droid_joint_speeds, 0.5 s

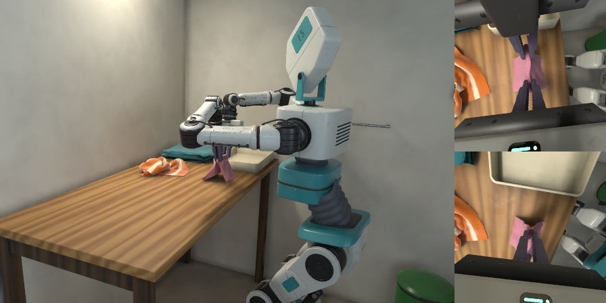R joints 107 25 -101 88 -66 79 137, 474 -52 905, -6 19 -98, -98 -22 2, 12. L joints 87 25 -73 97 -88 92 -6, 460 29 907, 3 -24 -97, -98 -22 3, 9. Torso joints 263. Base. Camera -400 1242 1290, 54 -81 -23, -82 -56 4

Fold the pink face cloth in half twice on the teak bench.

[0.08, 0.10, 0.05, 0.13, 0.13, 0.13, 0.07, 0.95, 0.06, -0.05, 0.07, 0.05, 0.17, 0.09, 0.17, 0.96, 0.000, 0.000, 0.000, 0.000]
